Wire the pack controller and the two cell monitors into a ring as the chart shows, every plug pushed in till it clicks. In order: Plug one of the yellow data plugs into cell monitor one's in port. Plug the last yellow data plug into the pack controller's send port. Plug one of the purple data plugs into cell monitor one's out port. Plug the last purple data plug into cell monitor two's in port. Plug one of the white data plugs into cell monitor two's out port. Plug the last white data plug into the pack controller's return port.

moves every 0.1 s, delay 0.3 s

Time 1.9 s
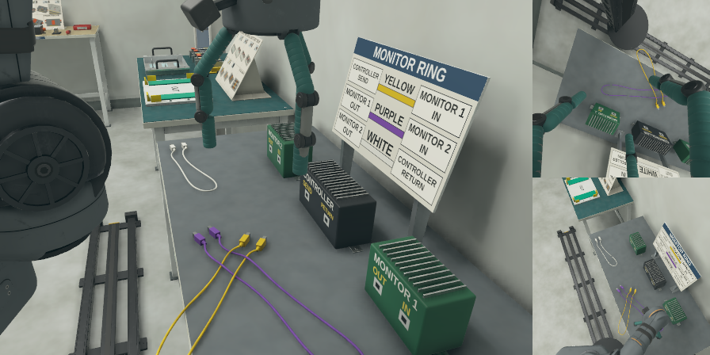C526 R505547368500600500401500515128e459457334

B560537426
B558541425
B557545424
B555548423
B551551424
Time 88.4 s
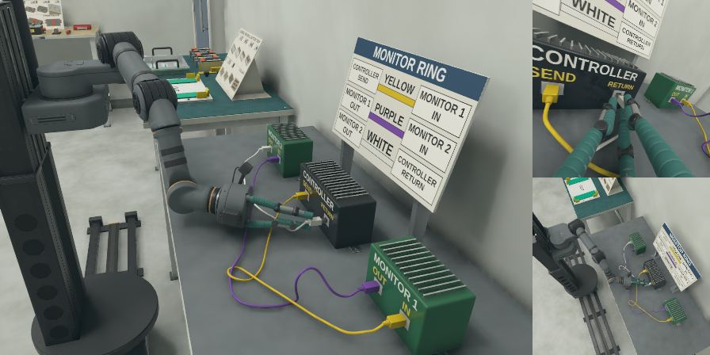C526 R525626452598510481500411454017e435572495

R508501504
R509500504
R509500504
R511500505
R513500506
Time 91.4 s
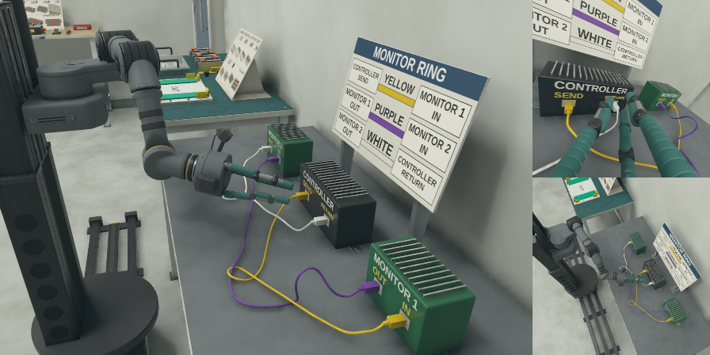C526 R509604455596518481507412453036e423539499

R484477495501500504500
R491487497
hold
R501499499
hold
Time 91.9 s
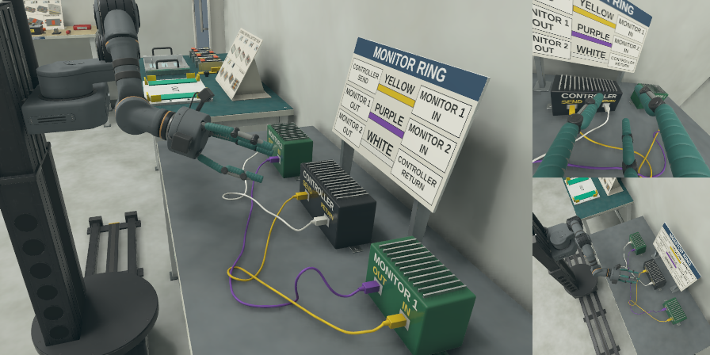C526 R499588452594528481515414451080e416522502

hold
hold
hold
hold
hold
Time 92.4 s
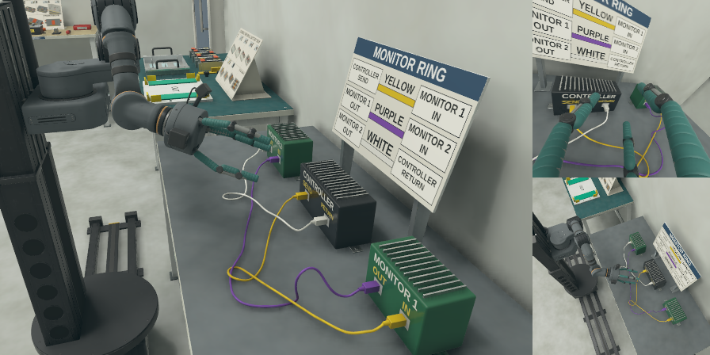C526 R499587452594528482516414451085e416522502

hold
hold
hold
hold
hold
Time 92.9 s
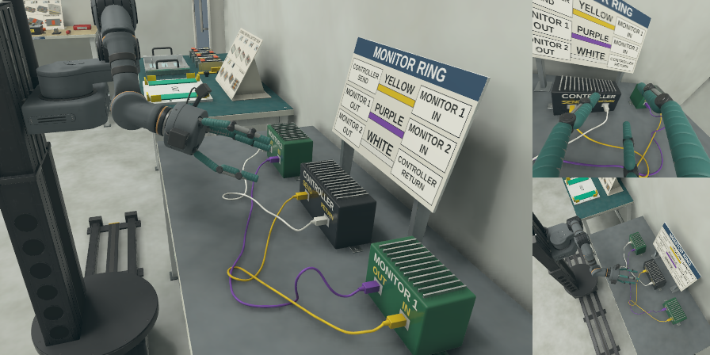C526 R499587452594528482516414451085e416522502

hold
hold
hold
hold
hold
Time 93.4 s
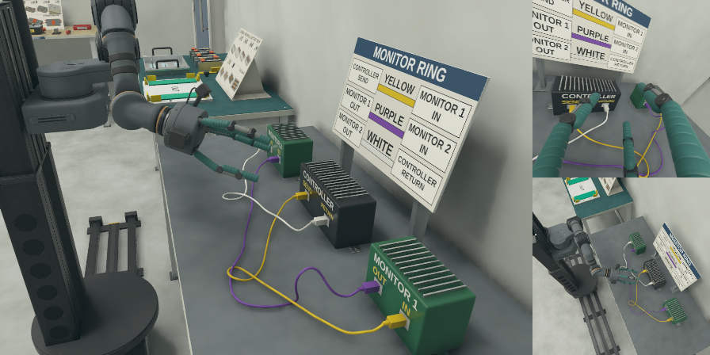C526 R499587452594528482516414451085e416522502

done
